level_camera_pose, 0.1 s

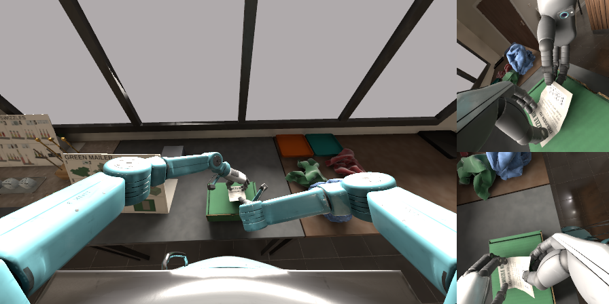R 57 620 268, -39 54 74, 51 80 -31, 13, tips 16 35 123, 22 65 125, 4 60 124. L 40 653 346, 0 100 0, -100 0 -4, 42, tips 15 -18 125, 21 -75 126, 4 -74 125. Base. Head 0 49. Camera 1600, 0 75 66, 100 0 0
R514655317461554574551580469013t500500500i500500500m500500500 L510663336500600500400500496042t500500500i500500500m500500500 B500500500 E500500

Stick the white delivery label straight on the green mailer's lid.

R514655316460554574551580469011t499501500i500497499 L509665336500600500400500496041t499497500m499496502
